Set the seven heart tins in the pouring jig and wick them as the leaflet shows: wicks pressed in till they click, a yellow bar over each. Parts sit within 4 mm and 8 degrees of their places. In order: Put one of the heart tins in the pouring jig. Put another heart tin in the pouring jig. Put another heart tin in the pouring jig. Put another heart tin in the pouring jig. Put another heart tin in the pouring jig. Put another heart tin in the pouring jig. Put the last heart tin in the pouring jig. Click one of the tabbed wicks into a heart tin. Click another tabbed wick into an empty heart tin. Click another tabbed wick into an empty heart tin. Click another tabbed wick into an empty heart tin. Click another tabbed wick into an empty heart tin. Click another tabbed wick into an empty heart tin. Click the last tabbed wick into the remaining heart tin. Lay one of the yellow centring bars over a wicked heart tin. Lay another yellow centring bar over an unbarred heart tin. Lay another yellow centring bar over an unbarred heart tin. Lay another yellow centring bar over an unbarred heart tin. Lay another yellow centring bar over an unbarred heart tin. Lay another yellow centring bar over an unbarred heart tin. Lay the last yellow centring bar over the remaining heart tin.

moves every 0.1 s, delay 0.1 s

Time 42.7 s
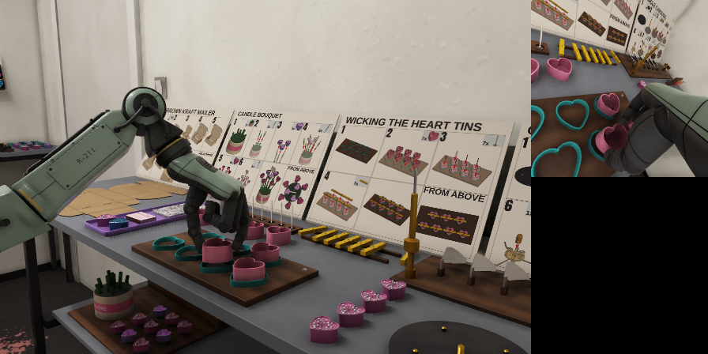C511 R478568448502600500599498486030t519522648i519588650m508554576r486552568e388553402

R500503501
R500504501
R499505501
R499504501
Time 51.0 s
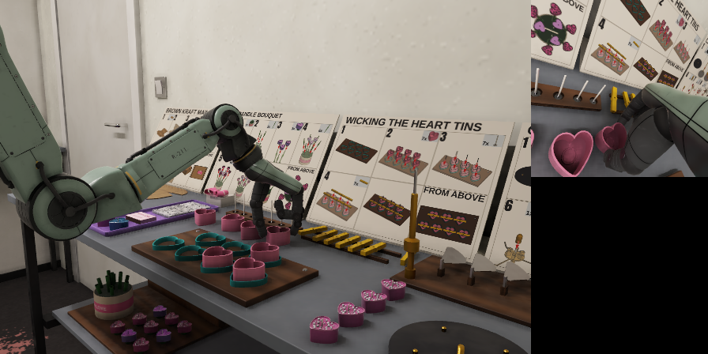C511 R507576491502600501598498518030t520522648i520589650m508553586r487549576e416546427

Rm500500496r500500497
Rm500500496r500501497
R500499500
R500494500m500500496r500501497
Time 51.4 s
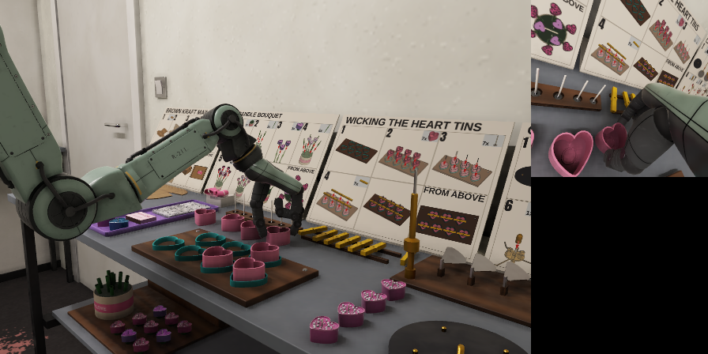C511 R507576491502600501598498518030t519522649i519588650m508553581r487549572e416546427

R500488500
R499481499m500500497r500501497
R498478497m500501498
R491483489500504500500
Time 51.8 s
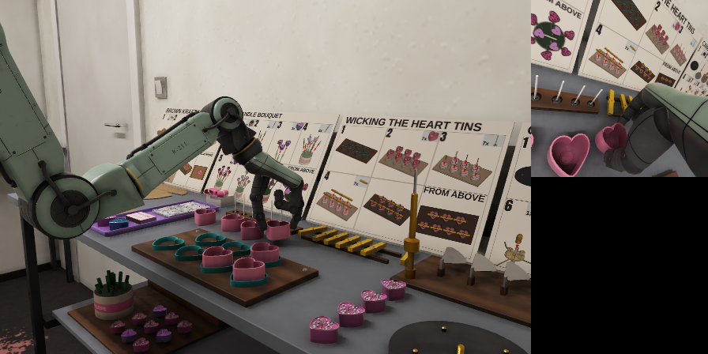C511 R507571491502600501598498518030t519522649i519588650m508553577r487550569e417546428

R482490481500508500500
R476497477499510500500r500501499
R474500476499510501500
R474502476500510501500
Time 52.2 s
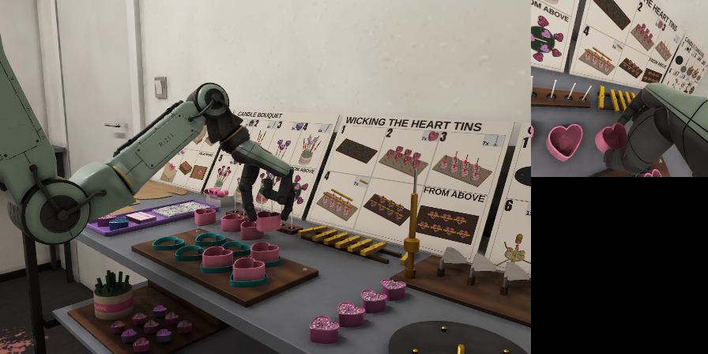C511 R500565484502600501600497508030t519522649i519588650m508554576r487551568e413547425

R476502477500510500500
R479502479499509500500
R482501481499508501500
R486501485499506501500
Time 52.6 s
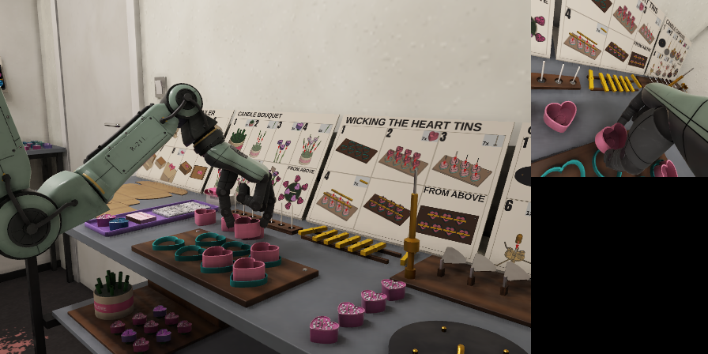C511 R490566474503600501600497494030t519522649i519588650m508554576r487552567e404550418

R490503490499504501500
R494506495
R498506498500501500500
R499504499
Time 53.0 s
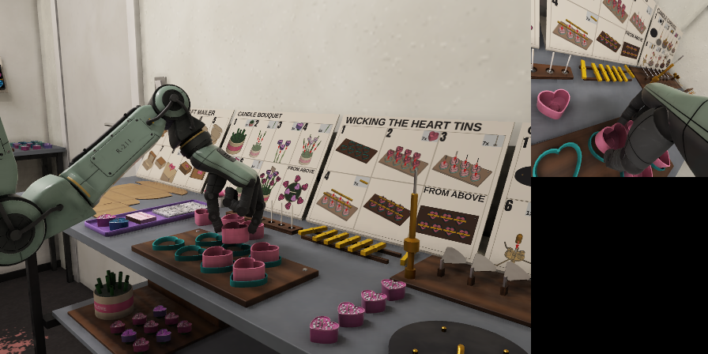C511 R485567469502600501599498487030t519522649i519588650m508554576r487552567e401551415

R500502500
hold
R500500500
hold
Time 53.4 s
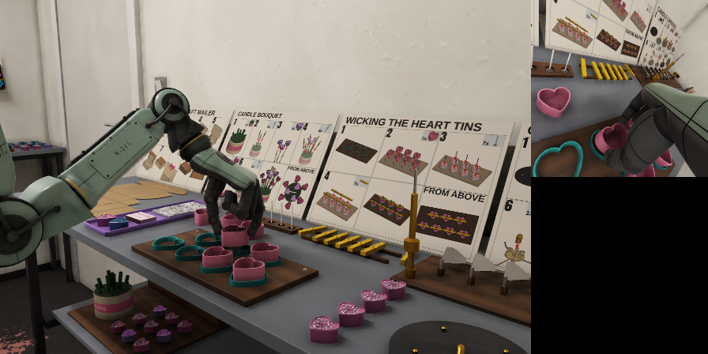C511 R485568469502600501599498487030t519522649i519588650m508554576r487552567e400551414

R500502499
R501504499
R501505500
R500504500
R500504500
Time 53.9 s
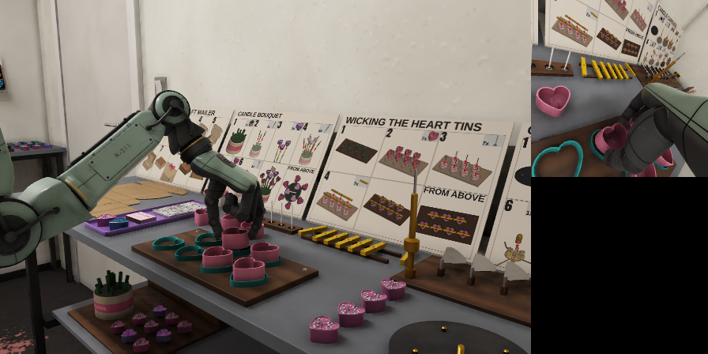C511 R485570469502600501599498487030t519522649i519588650m508554576r487552567e400552414

R500504500
R500503500
R499502499
R499502499
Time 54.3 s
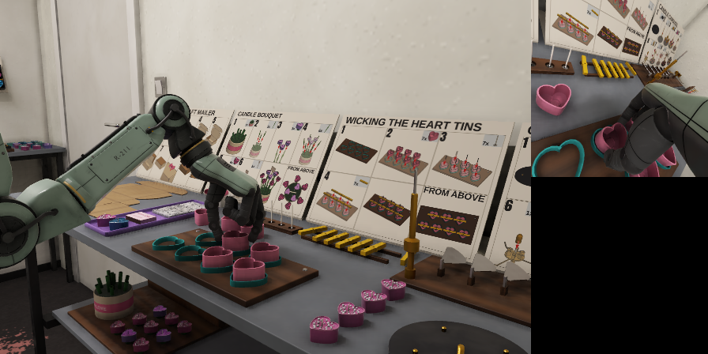C511 R485571469502600501599498487030t520522649i519588650m508554576r487552567e399552413

R500503499
hold
R500501501
R500501501
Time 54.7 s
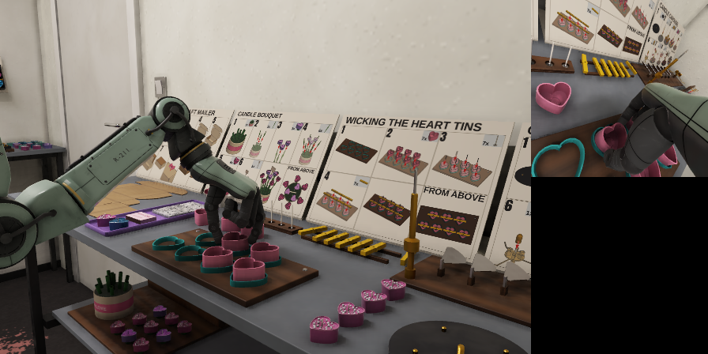C511 R485572468502600501599498487030t520522649i519588650m508554576r487552567e399552413

R500501500
R500501499
R500501500
R500501500
hold
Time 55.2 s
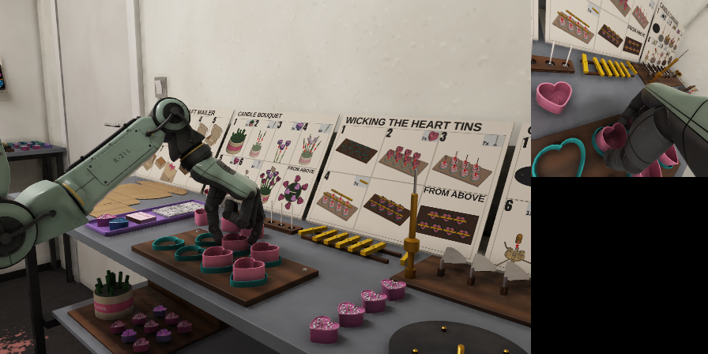C511 R485573469502600501599498487030t520522649i519588650m508554576r487552567e399552412

Rt499511499
hold
Rt499508499i501492499
Rt500503500i501497500
Rt500499500i500501500
hold
Rt500499500i500501500
Rt500499500
Rt500497500i500503500
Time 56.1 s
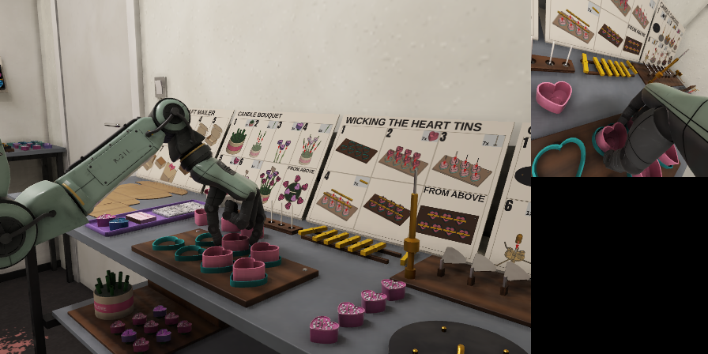C511 R485573469502600501599498487033t519520649i519590650m508554576r487552567e399552412

Rt500493500i500508500m500499504r500499503
Rt500494500m500499508r500499506
Rt500497500m500498509r500499506
Rm500500507r500499507
Rm500500505r500499506
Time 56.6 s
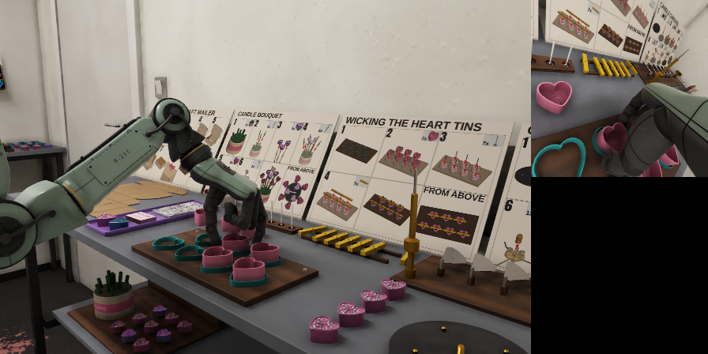C511 R485573469502600501599498487042t519514649i519598650m508552583r487551572e399552412

Rm500501504r500498505
hold
Rr500499502
hold
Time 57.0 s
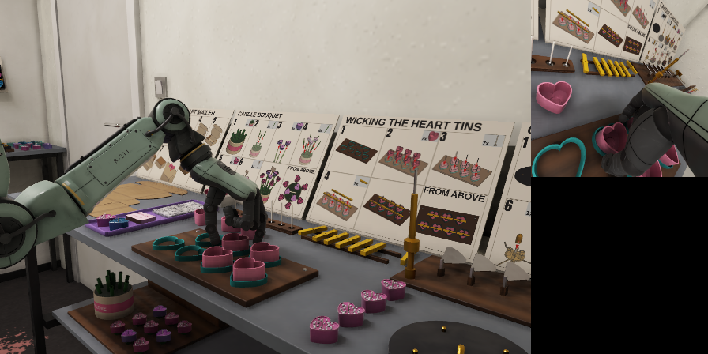C511 R485573469502600501599498487042t519514649i519598650m508553589r487548579e399552412

hold
R501494500
R501487500
R501482503
R501480508
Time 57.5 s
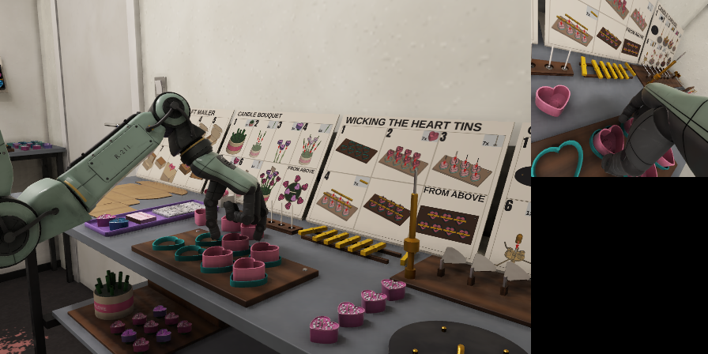C511 R485569469502600501599498487042t519514649i519598650m508553589r487548580e399552413

R503486520
R507494531499498500500
R509498536499497500500
R509498537500497500500
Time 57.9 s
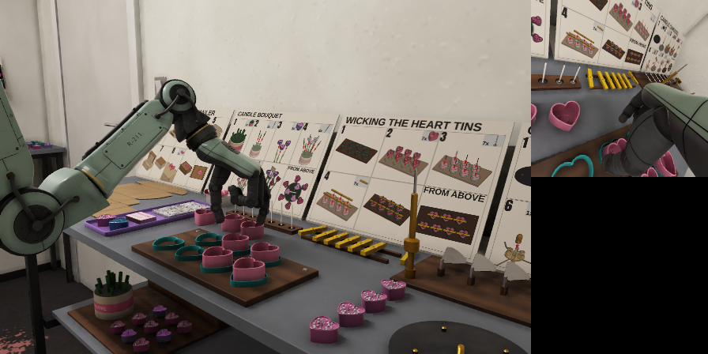C511 R487564479502600500599498489042t519514649i519598650m508553589r487548580e405550421

R508499536501497500500
R508500533501497500500
R507502529501497500500
R506504525501497500500
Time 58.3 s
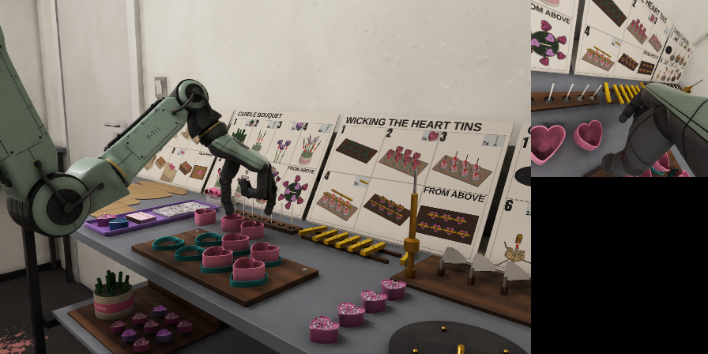C511 R491564494502600500600498493042t519514649i519598650m508553589r487548580e411546431

R504508517
R502511510
R500511504
R499509501
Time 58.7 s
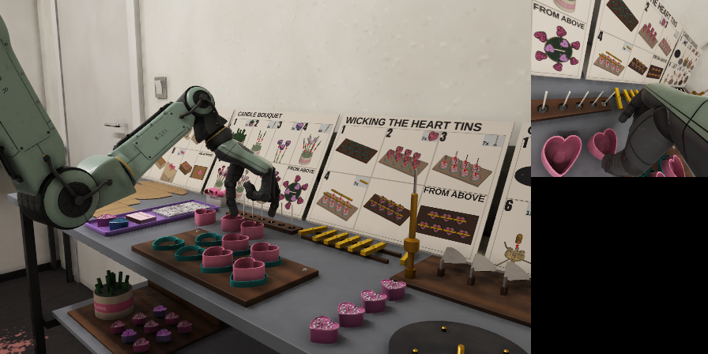C511 R492568501502600501600498495042t519514649i519598650m508553589r487548580e413544435

R499505500
hold
hold
R500504500
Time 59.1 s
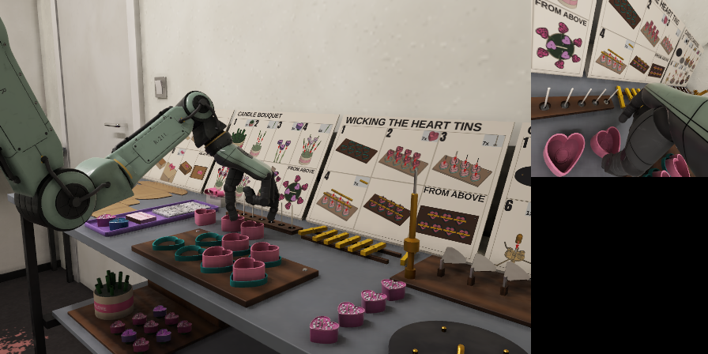C511 R492570501502600501600498495042t519514649i519598650m508553589r487548580e413545434

R499508501
R500510501
R501509501
R500508500
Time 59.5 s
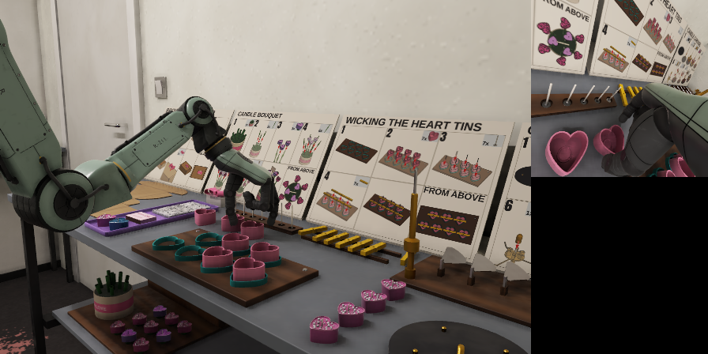C511 R492573502502600501600498495042t519514649i519598650m508553589r487548580e412545434

R500506500
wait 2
Rt500502500i500498500
Rt500505500i500495500
hold
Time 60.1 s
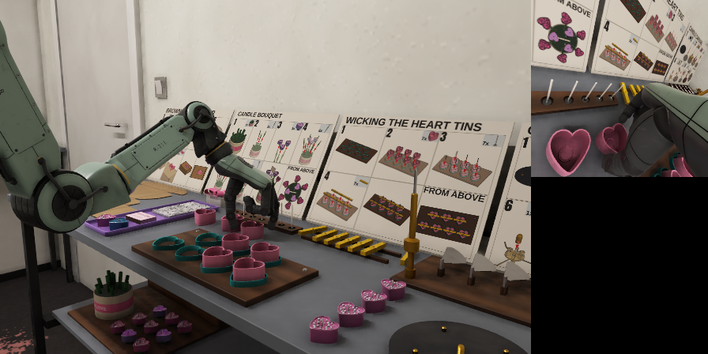C511 R492575502502600501600498495042t519514649i519598650m508553589r487548580e412545433

Rt500505500i500495500
Rt500504500i500495500
Rt500504500i500495500
Rt500504500i500495500
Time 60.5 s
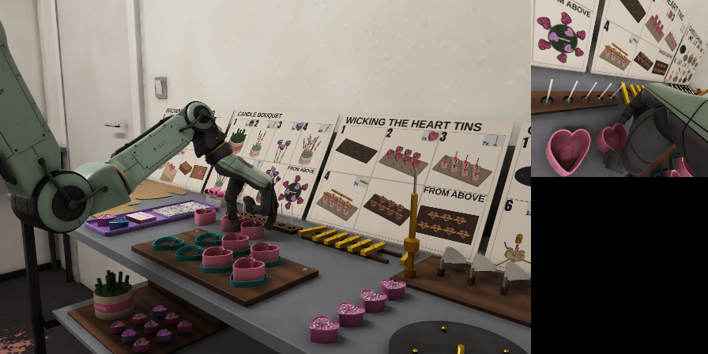C511 R492575502502600501600498495033t519520649i519592650m508553589r487548580e412545433

Rt501500500i500499500
Rt501504499i501495499m500500499r500500499
Rt501508499i501492499m500499496r500500496
Rt500510498i501490498
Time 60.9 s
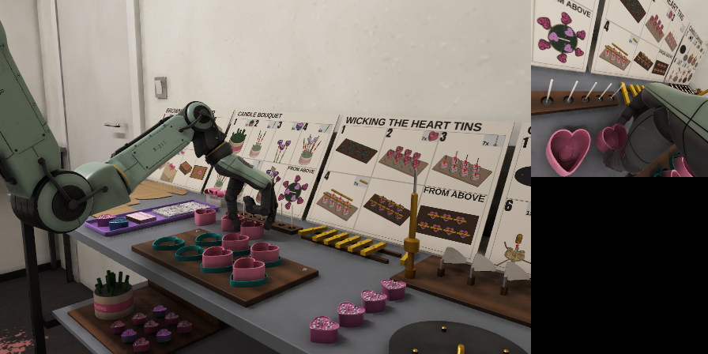C511 R492575502502600501600498495031t520521649i520589650m508553589r487548579e412545433

Ri501491499m500500496r500500496
Rt500511499i501490499m500500496r500500497
Rm500500496r500500497
Rm500500496r500500497
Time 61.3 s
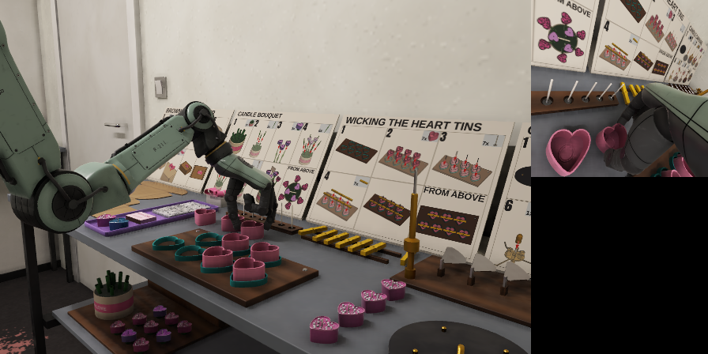C511 R492575502502600501600498495029t520522649i520589650m508552583r487548574e412545433

R500499500m500500496r500501497
R499494500
R499487500i501489498m500500497r500501497
R499479500
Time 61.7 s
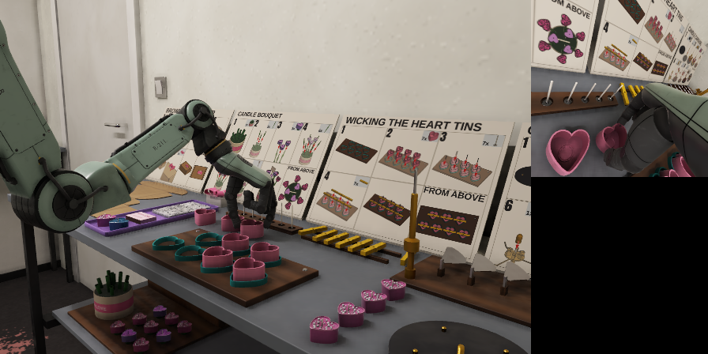C511 R492573502502600501600498495029t520523649i519589650m508552579r487549571e412545433

R498474499m500501498r500501497
R493475492500501500500
R487480482
R481489474499501501500m500501499r500502499
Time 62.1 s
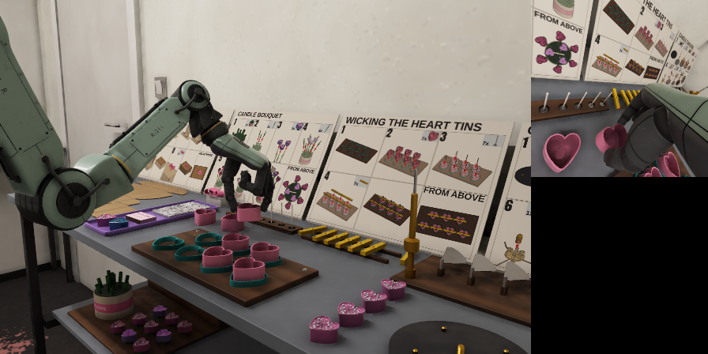C511 R490563499503600501600498494029t520522649i519588650m508553577r487550568e413545435

R478495469499502501500
R476499468
R475501468500501500500
R476502468499502500500
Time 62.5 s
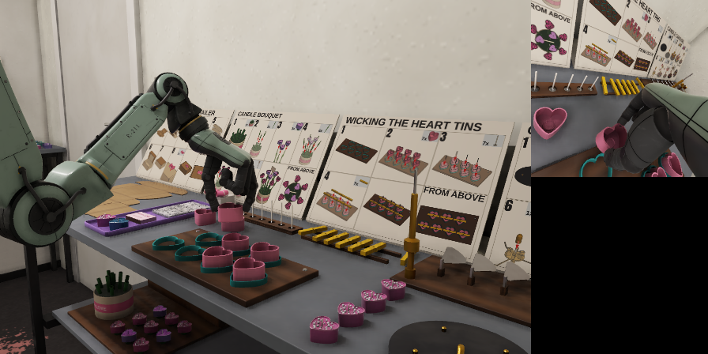C511 R480561486502600501600498492030t520522649i519588650m508554576r487552567e406548426

R477502468
R477502469499501501500
R478503470500502501500
R481502473
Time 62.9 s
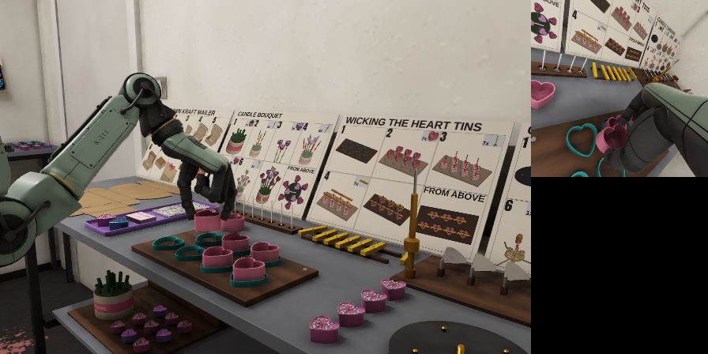C511 R470561472502600501599498490030t520522649i519588650m508554576r487552567e397552414

R484501478499501500500
R490507486
R496513493
R499513496
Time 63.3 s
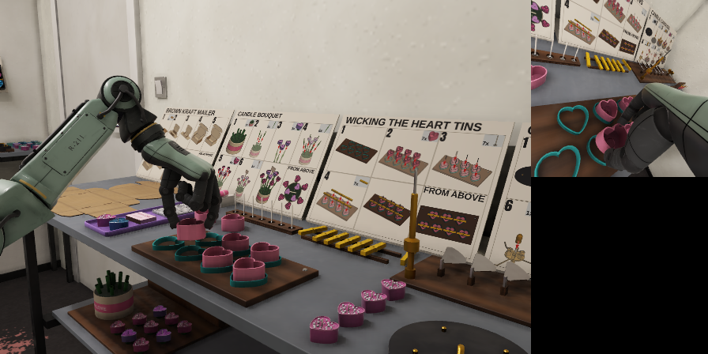C511 R464564464503600501599497489030t520522649i519588650m508554576r487552567e390553404

R500510498
R500506499
hold
hold
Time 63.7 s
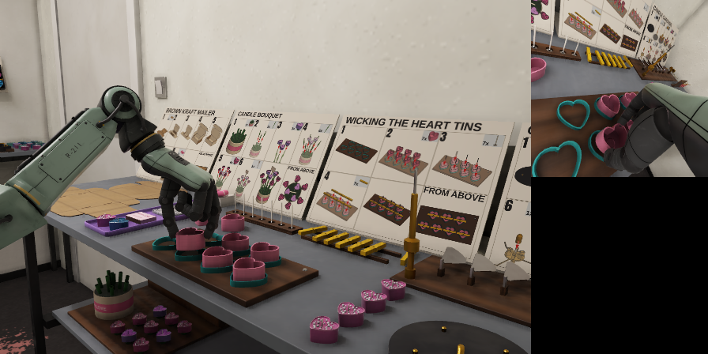C511 R464567463502600500599498489030t520522649i519588650m508554576r487552567e388553401

hold
R500502501t499510498
R500504501
R500505500
R500505500
R500505500
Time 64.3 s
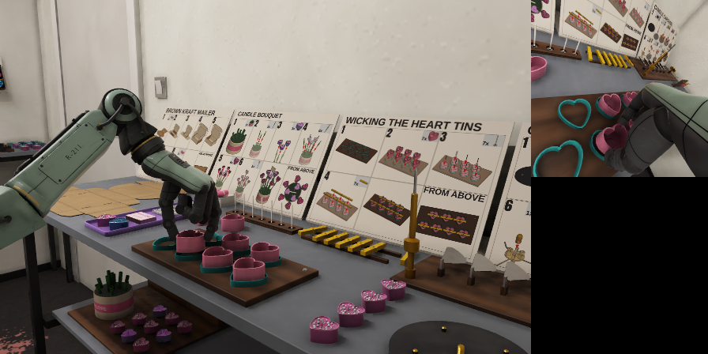C511 R464569463502600500599498488030t518522649i519588650m508554576r487552567e388553401

R500504500
R500504500
R500504500
R500504500
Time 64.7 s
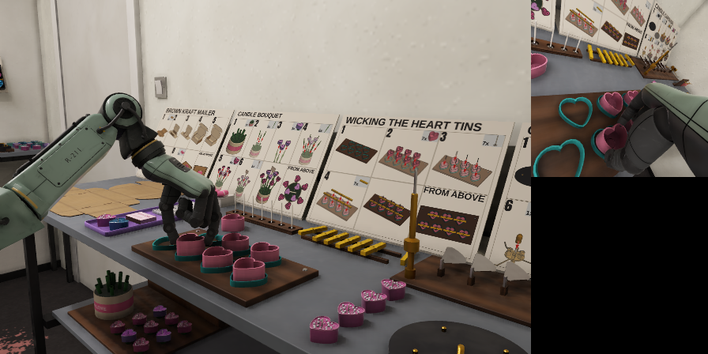C511 R464571463502600500599498489030t519522648i519588650m508554576r487552567e387553400

R500504500
R500499499
hold
hold
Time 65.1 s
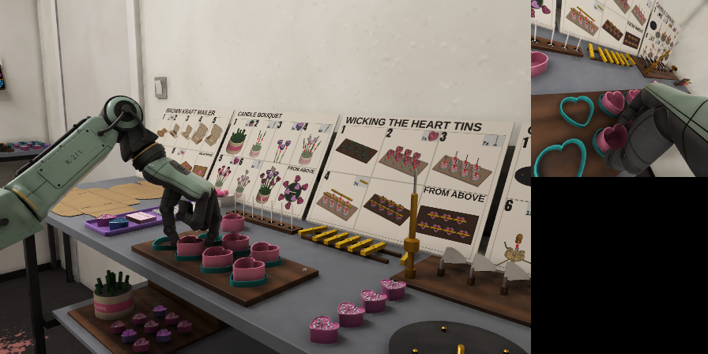C511 R464571463502600500599498488030t519522648i519588650m508554576r487552567e387553400

hold
hold
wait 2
R499500501
R499501501
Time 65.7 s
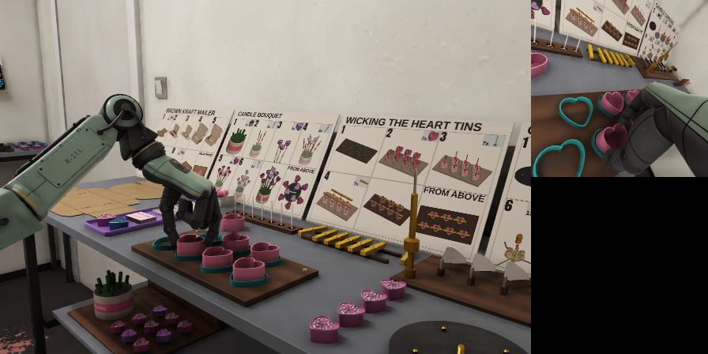C511 R464571463502600500599498488030t519522648i519588650m508554576r487552567e387553400

hold
R500502500
R500503500
hold
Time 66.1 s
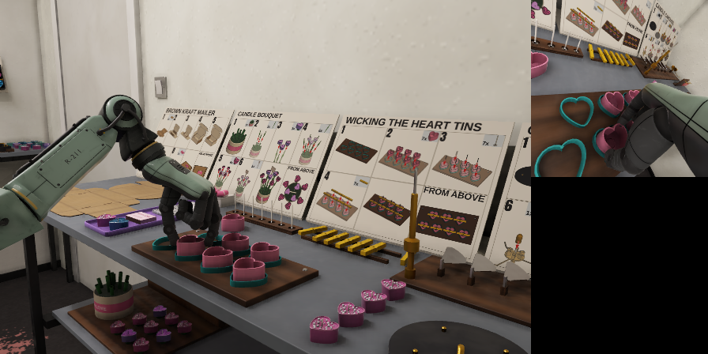C511 R464572463503600500599498489030t518522648i519588650m508554576r487552567e387553400

R500501500
R500501500
R500502500
hold
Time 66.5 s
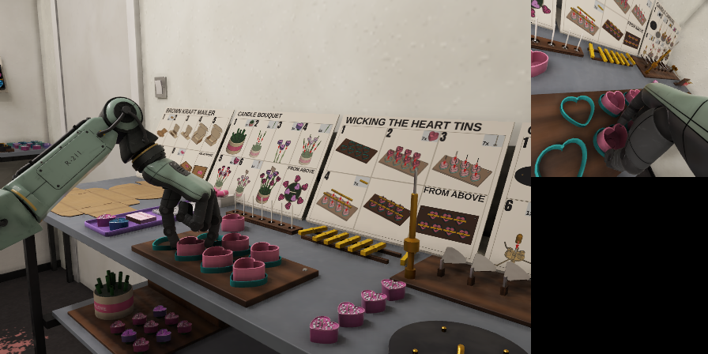C511 R464572463503600500599498488030t518522648i519588650m508554576r487552567e387553400

R499501501
Rt502510499
hold
R500501500
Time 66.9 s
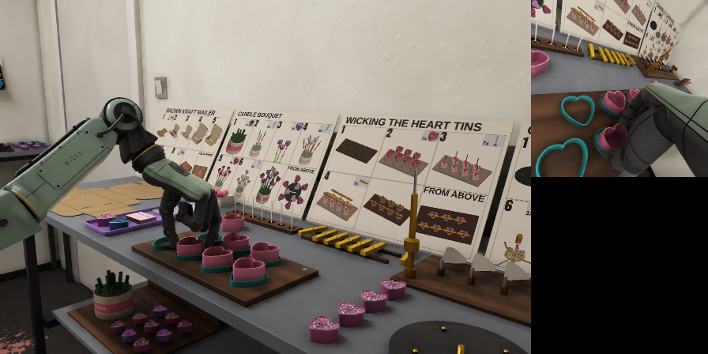C511 R464572464503600500599497488030t518522648i519588650m508554576r487552567e387553400

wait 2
Rt501506499i501494499
Rt500501500i500499500
Rt500499500i500501500
hold
R500501500t500499500i500501500
Rt500499500i500501500
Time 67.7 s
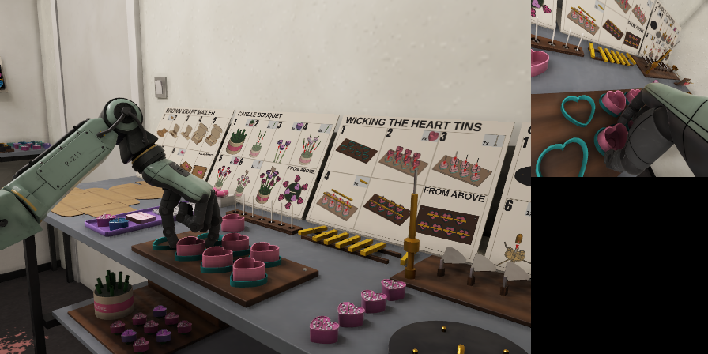C511 R464573464502600500599498489032t519521648i519590650m508554576r487552567e387553400

Rt500496500i500504500
Rt500493500i500508500m500499505r500498505
Rt501494500m500498509r500498506
Ri500504500m500499510r500499506
Rt501499500m500500507r500499507
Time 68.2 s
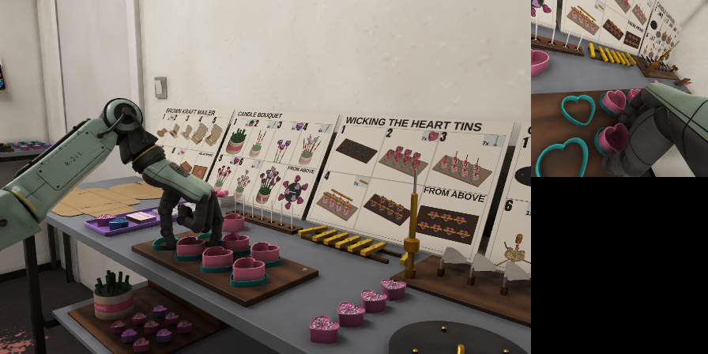C511 R464573464502600500599498489041t519514649i519598650m508552582r487550572e387553400

Rm500500505r500499506
Rr500498505
hold
hold
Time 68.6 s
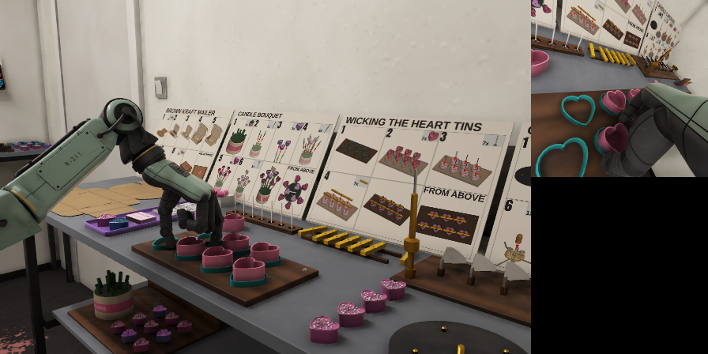C511 R464573464502600500599498489042t520514648i519598650m508552589r487549579e387553400

R500494500
R499487500
R500482501m500500501
R501480505
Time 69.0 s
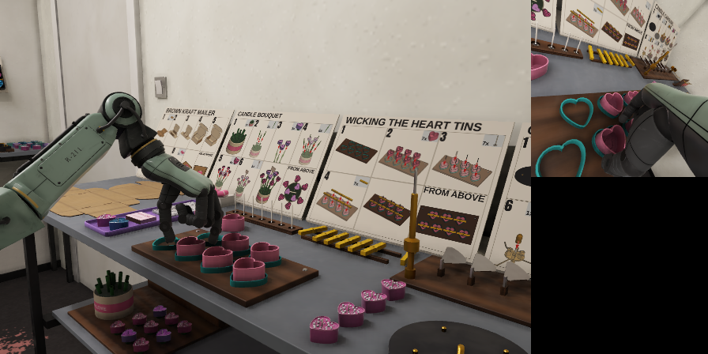C511 R464569464503600501599497489042t520514648i519598650m508552589r487548579e388553401

R504484515500502500500
R508491526500504501500
R511497533500505501500
R512500536500505500500
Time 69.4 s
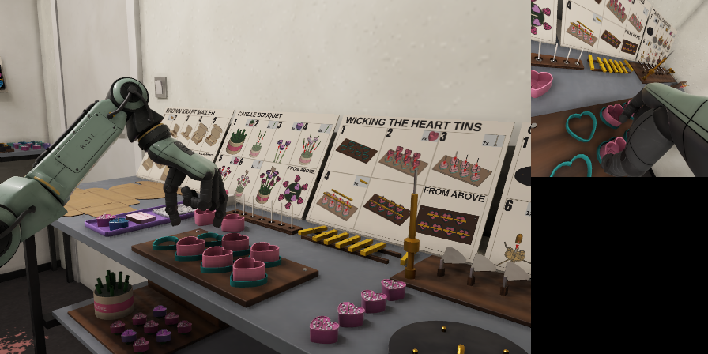C511 R466563472502600501599498485042t520514648i519598650m508552590r487548579e393552409

R511500536500505500500
R510499535500504500500
R510500535500504500500
R509501535501505500500
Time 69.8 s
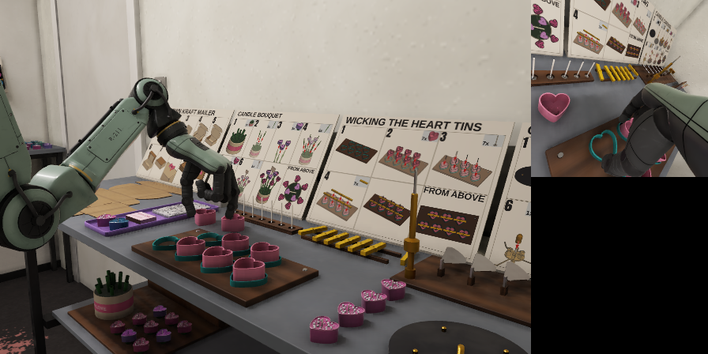C511 R471563487502600500597498477042t520514648i519598650m508552590r487548579e401550424

R511499536501505500500
R513497536501504499500
R511497534501504499500
R509498531500504500500
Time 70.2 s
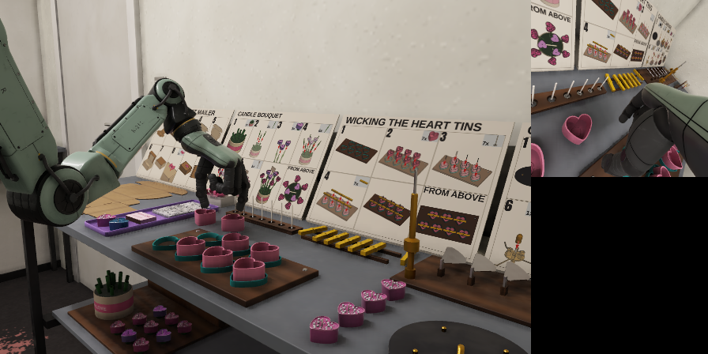C511 R476563503502600500595498470042t520514648i519598650m508552590r487548579e408544438

R508500527500504500500
R507503523501503500500
R505509516501502500500
R503513509
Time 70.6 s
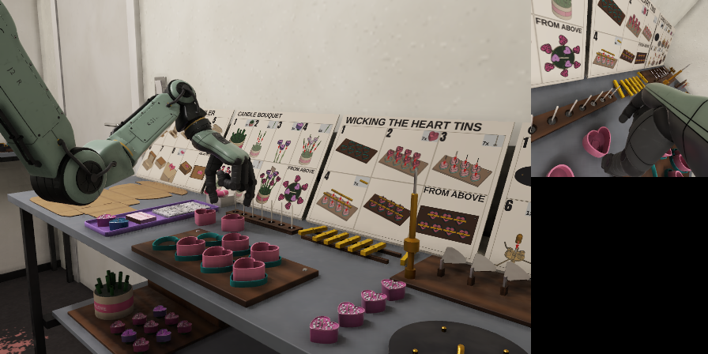C511 R479564515502600500594498465042t520514648i519598650m508552590r487548579e412538449

R501512504
R500509501
R499505500
hold
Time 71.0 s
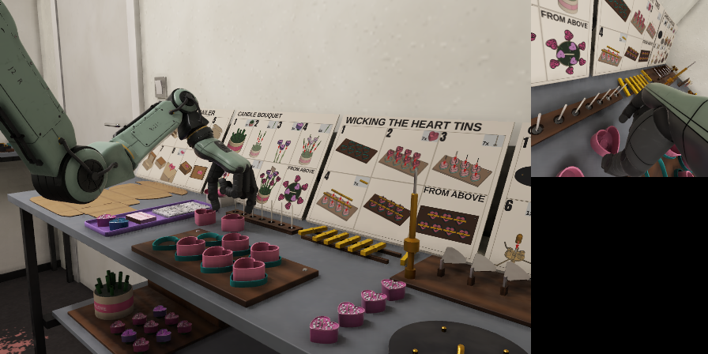C511 R479569516502600500594498465042t520514648i519598650m508552590r487548579e412538450

hold
hold
R501505500
R502510499
R502513499
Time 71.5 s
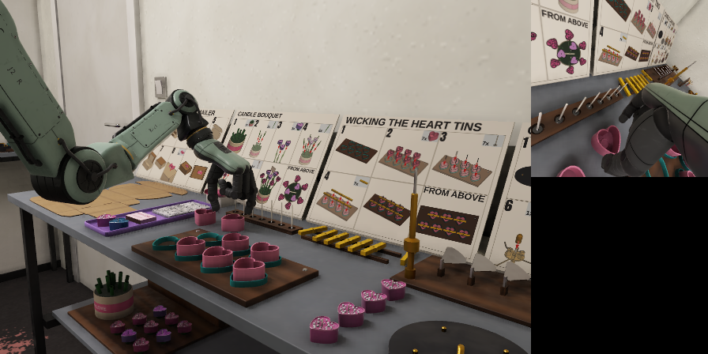C511 R479570516502600500594498465042t520514648i519598650m508552590r487548579e412538450

R501512499
R501509499
R501506499
R501504500
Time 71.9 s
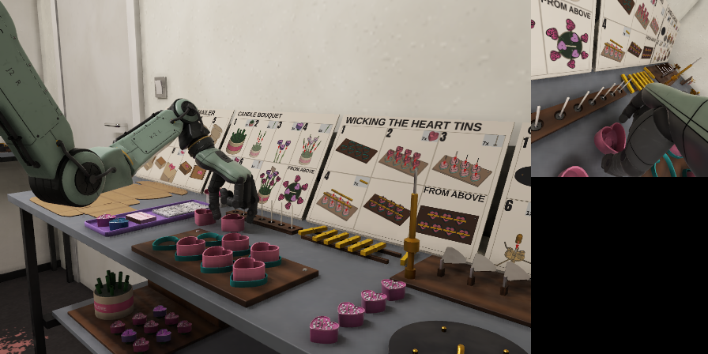C511 R480575516502600500594498465042t520514648i519598650m508552590r487548579e412539449

hold
hold
Rt500502500i501498500
Rt500505500i501495500
Rt500505500i500495500
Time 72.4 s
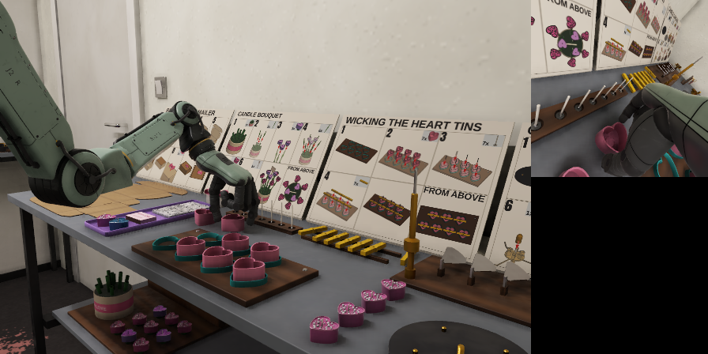C511 R480576516502600500594498465041t520515649i519597650m508552590r487548579e412539448

Rt500505500i500495500
Rt500504500i500495500
Rt500504500i500495500
Rt500503500i500495500
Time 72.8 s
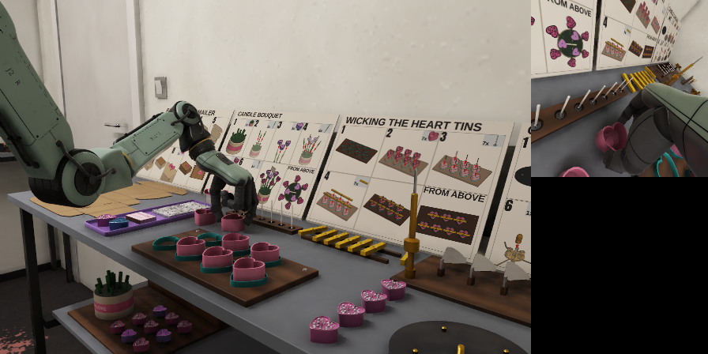C511 R480576516502600500594498465032t520520649i520591650m508552590r487548579e412539448

Rt500501500i500499500
Rt500504499i500495499m500500498r500500499
Rt501509499i501492499m500499496r500500496
Ri501491499
Rt500511499i501490499m500500496r500500496
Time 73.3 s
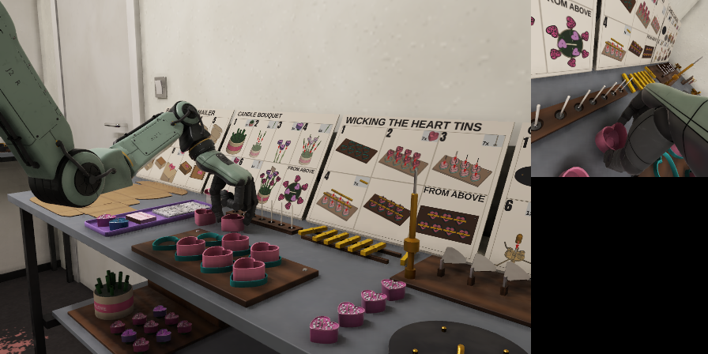C511 R480576516502600500594498465030t520521648i519589650m508552587r487548577e412539448

Ri501489499m500500496r500500497
Rm500500496r500500497
Rm500500496r500501497
R500499500m500500496r500501497
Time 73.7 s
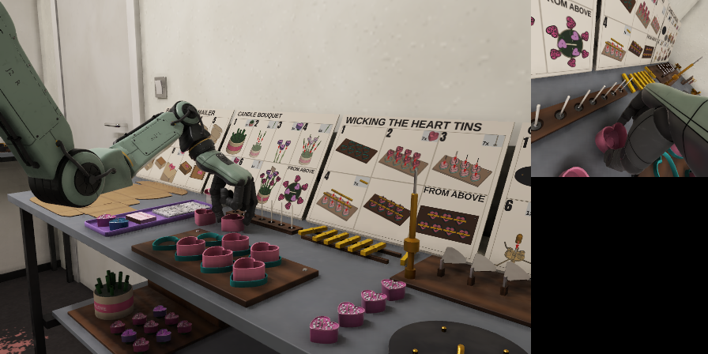C511 R480576516502600500594498465029t519522649i519588650m508552582r487548573e412539448

R499494500
R499488499m500500497r500501497
R499481499
R498478497m500501498r500501498
